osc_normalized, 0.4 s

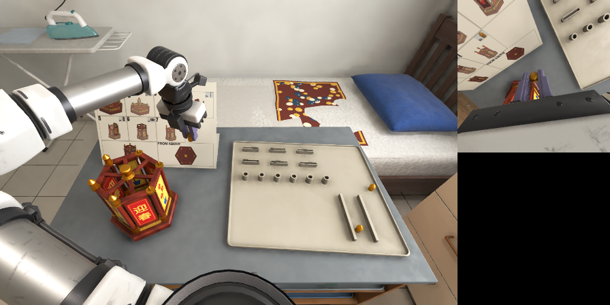R 721 111 212, 17 -6 -98, -36 -93 0, 17. Base. Head 0 47. Camera 249 0 644, 68 0 -73, 0 -100 0

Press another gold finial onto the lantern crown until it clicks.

[-0.153, 0.551, 0.124, 0.000, 0.000, 0.000, 1.00, 0.000, 0.000, 0.000, 0.000, 0.000]
